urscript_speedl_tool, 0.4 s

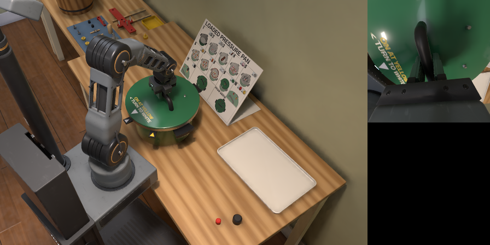R -93 1050 1025, -10 98 18, 85 -1 52, 21. Base. Camera 1254, 0 77 64, 100 0 0

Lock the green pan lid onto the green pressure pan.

speedl(in_tool([-0.001, 0.000, 0.004, 0.00, 0.01, 0.00]), a=5)
rq_move(145)
set_base([0.000, 0.000, 0.000])
